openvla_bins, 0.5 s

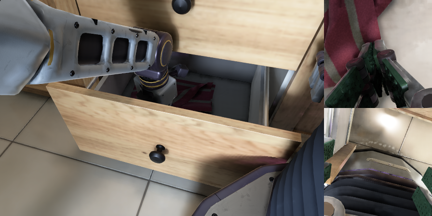R 298 -14 360, 3 66 75, 96 20 -21, 112. L -1 17 636, 11 55 83, 75 50 -43, 2. Camera 616, -2 -66 -75

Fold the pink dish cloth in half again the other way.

128 128 128 128 128 128 255 126 117 122 144 136 143 0
